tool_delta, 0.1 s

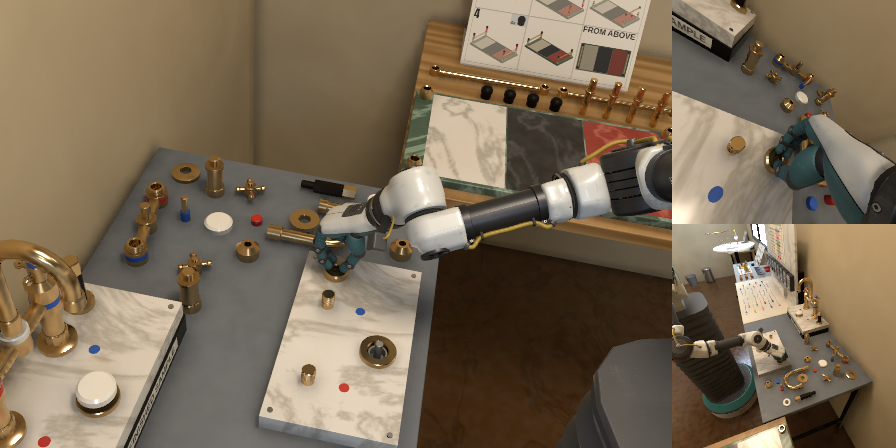R 76 882 838, -1 100 0, -90 -1 43, 9, tips 15 36 123, 23 60 124, 6 59 123, -10 40 63, -21 39 57. Base. Camera 938, 6 69 73, 100 -8 0

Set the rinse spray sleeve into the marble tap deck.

R499502498500500500506t499495502i501502501m500503502r500500502l500500502 B500500500
